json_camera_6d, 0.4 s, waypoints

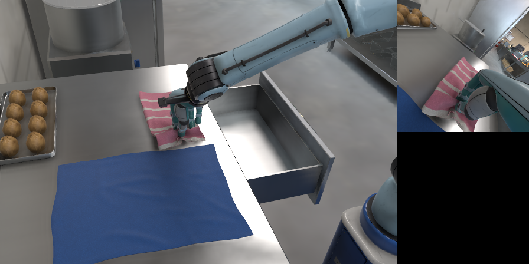R -47 -8 1030, -3 77 64, -34 -61 71, 0, tips 21 49 148, 27 64 150, 8 60 150, -15 57 145, -32 60 130. Camera 1509, 3 -78 -63
{"arm": {"position": [-0.047, -0.008, 1.030], "rotation": [-0.940, 0.195, -0.282, -0.341, -0.611, 0.715], "gripper": 0.000, "thumb": [0.021, 0.049, 0.148], "index": [0.027, 0.064, 0.150], "middle": [0.008, 0.060, 0.150], "ring": [-0.015, 0.057, 0.145], "little": [-0.032, 0.060, 0.130]}}

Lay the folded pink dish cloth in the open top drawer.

{"arm": {"position": [-0.053, -0.071, 1.014], "rotation": [-0.940, 0.194, -0.282, -0.341, -0.610, 0.715], "gripper": 0.000, "thumb": [0.024, 0.092, 0.124], "index": [0.023, 0.038, 0.137], "middle": [0.006, 0.046, 0.143], "ring": [-0.015, 0.057, 0.145], "little": [-0.032, 0.060, 0.130]}}
